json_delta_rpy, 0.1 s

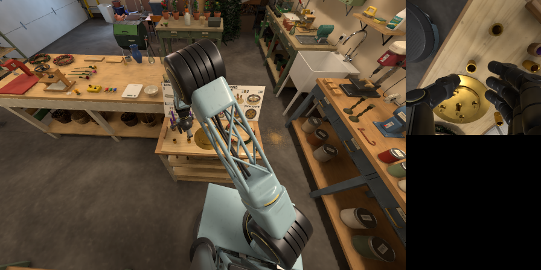R 544 473 139, 0 0 -100, 72 69 0, 46, tips 0 -36 176, 30 33 178, 0 33 178, -30 34 178. Camera 9 221 964, 55 13 -83, 23 -97 0

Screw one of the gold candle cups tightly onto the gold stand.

{"arm": {"position": {"x": 1.3, "y": -1.1, "z": -4.6}, "rotation": {"roll": 0.0, "pitch": 0.0, "yaw": 9.2}}}
